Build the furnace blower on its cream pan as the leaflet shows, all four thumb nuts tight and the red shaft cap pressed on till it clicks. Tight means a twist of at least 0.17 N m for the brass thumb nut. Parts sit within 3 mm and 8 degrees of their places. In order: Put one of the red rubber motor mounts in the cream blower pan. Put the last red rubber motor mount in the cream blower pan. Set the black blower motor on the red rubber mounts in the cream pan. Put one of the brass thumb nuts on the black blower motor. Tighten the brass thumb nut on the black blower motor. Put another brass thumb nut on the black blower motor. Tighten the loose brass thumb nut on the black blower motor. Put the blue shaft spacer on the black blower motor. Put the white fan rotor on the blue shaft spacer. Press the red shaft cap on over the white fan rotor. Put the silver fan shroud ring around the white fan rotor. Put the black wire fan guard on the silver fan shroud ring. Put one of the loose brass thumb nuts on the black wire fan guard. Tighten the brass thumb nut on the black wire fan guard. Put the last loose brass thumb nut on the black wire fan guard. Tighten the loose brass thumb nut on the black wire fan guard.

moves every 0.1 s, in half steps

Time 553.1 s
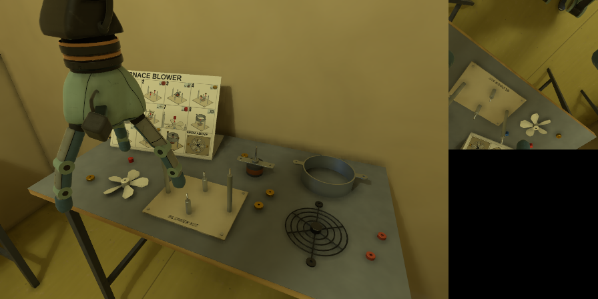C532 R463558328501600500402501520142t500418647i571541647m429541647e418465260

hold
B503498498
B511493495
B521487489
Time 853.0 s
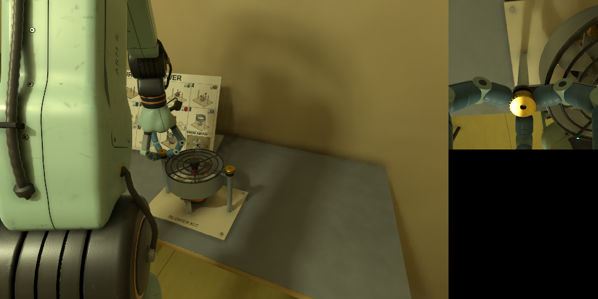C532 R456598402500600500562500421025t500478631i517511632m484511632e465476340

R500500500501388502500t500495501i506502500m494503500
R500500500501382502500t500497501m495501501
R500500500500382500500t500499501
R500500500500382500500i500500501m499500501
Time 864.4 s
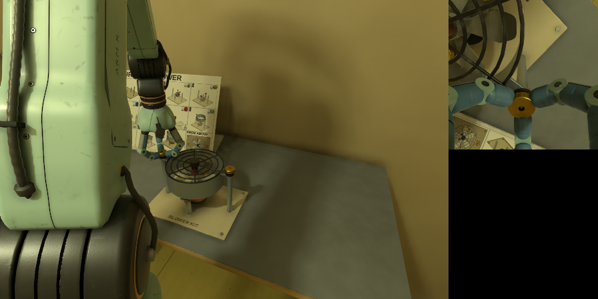C532 R456599402500600500405500531018t500482631i514508631m485508631e465476340

R502498499499620498500
R501498497500620500500i485491488
R501498497500620500500t500510494i485492489
R501498497500618500500m514491490
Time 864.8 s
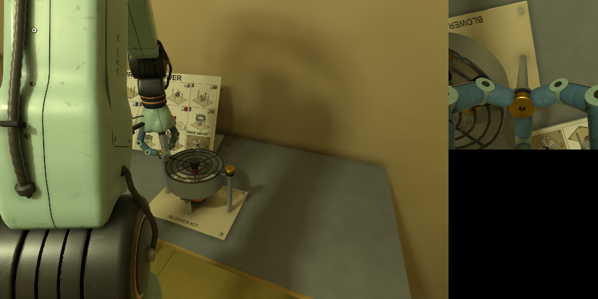C532 R456599402500600500465500594018t500482631i514508631m485509631e465476340

R501498497500616500500
R501498497500618500500i486492489
R500498496500618500500
R500498496500618500500
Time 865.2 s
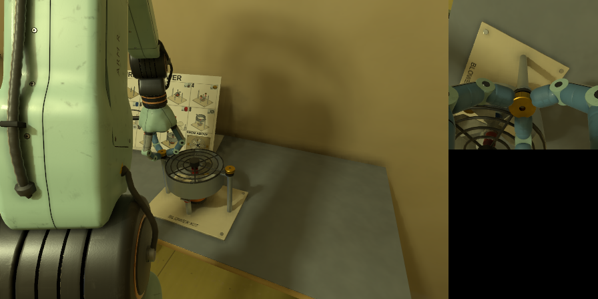C532 R456599402500600500552500586018t500482631i514508632m485509631e465476340

R498498496500618500500
R498498496499616498500t500508494m513492490
R498498496497616499500
R498498496500618500500
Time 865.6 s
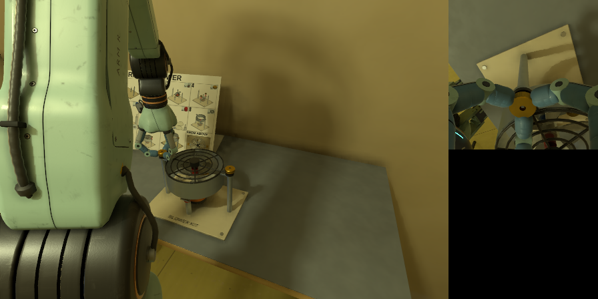C532 R457599402500600500599501513018t500482631i514508632m486509631e465476340

R498498496500618500500
R498498496499618498500
R497498499499618498500
R497498499499616498500
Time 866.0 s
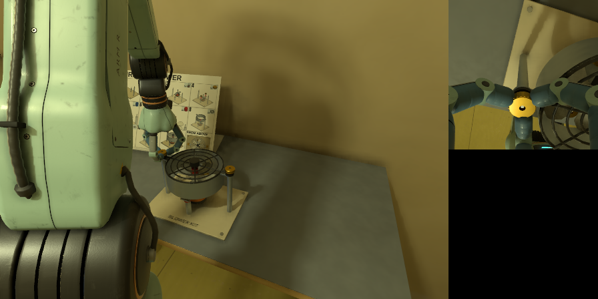C532 R457599402500600500573500431018t500482631i515508632m486509631e465476340

R497496499500604500500
R497498499500582500500t500510494i484492488m514492490
R497498499499548498500
hold
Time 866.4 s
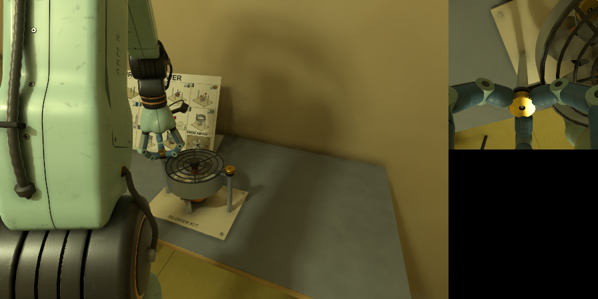C532 R457599402500600500531500405018t500482631i515508632m486509631e465476340

hold
hold
Rt500505497i491495494m507495495
R498498501500492500500t500501500i499500500m501500500
R498498501501466502500t500498500i502501500m498501500
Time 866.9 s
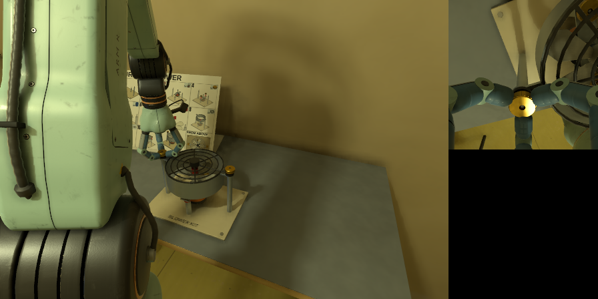C532 R456599402500600500536500407020t500481632i516509632m485509632e465476340

R497498499501434502500t500496500i503502500m497502500
R499498498500406500500t500494500i506503499m495503499
R500500500500390500500t500494501i506503500m495503501
R501500502501384502500t500498501m496502501
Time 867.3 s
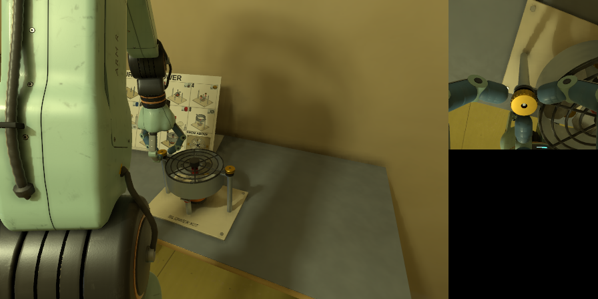C532 R456598402500600500589500454033t500475632i521512632m480512632e465476340

R500500500501382502500i501501500
R500500500501384502500
R500500500501382502500i499500500
R500500500501382502500
